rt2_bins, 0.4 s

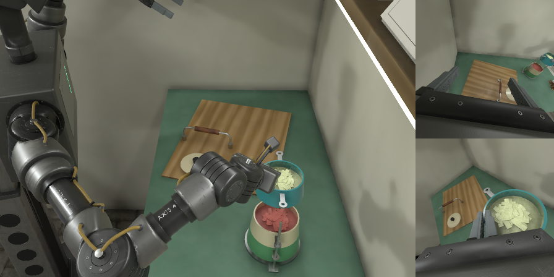R 591 -371 267, 53 64 -56, 71 -69 -13, 5. L 509 292 437, 76 -40 -51, -46 -89 1, 110. Base. Camera 280 -1035 947, 19 75 -63, 97 -26 -1

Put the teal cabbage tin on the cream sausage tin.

0 128 127 90 128 127 130 255 128 128 128 128 128 128 0 128 128 128
